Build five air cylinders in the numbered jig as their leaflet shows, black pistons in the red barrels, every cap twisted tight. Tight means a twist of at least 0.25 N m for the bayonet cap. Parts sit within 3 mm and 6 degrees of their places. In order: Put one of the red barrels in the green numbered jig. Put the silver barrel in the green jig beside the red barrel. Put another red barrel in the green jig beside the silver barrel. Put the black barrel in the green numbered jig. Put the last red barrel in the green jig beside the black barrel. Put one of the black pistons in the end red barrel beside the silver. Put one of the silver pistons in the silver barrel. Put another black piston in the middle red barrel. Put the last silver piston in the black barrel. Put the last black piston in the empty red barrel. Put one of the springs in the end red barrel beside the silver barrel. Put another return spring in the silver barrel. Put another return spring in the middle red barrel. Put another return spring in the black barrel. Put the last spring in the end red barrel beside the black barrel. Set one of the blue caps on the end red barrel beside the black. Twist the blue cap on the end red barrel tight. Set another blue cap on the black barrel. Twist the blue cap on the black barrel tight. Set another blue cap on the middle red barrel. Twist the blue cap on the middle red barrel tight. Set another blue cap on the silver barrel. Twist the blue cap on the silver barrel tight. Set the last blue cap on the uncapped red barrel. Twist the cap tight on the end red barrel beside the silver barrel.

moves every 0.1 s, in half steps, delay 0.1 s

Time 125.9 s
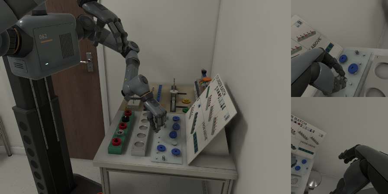C525 R469535428500600501588501453096t517487622i529606623m506607625r482607621e393519377 L509637459505600495427508568000t516465623i524442625m506456569r487459561e477572567

L396500519e478516524
L396502519
L407502515500502502500
L419502513
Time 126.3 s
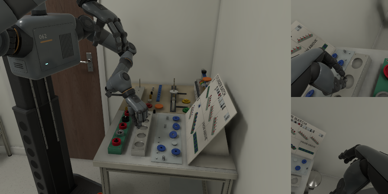C525 R469534429500600501588500453096t517487622i529606623m506607625r482607621e393519377 L487635463506600495427508567000t516465623i524442625m506456569r487459561e472576573

L437500511
L455502508
L474502505
hold
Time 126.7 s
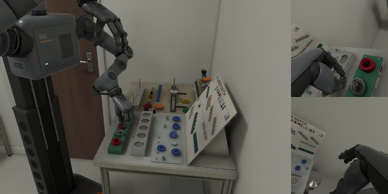C525 R469534428500600501588500453096t517487622i529606623m506607625r482607621e393519377 L474635466505600494427507568000t516465623i524442625m506456569r487459561e468580575

hold
hold
L489506496t503495499e501504494
L479512494e498510490
